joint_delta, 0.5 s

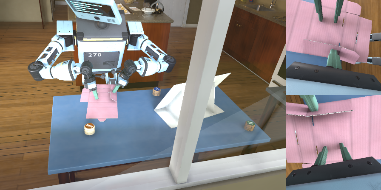R joints 96 34 -72 117 75 -87 -12, 435 -72 16, 0 26 -97, 100 0 0, 40. L joints 99 39 -76 120 84 -72 -22, 413 50 30, -7 -47 -88, -99 15 0, 0. Torso joints 330. Base. Camera 1790 -167 882, -81 25 -53, 24 97 8

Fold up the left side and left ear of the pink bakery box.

R496500497500497503499501 L501500500499501498500500
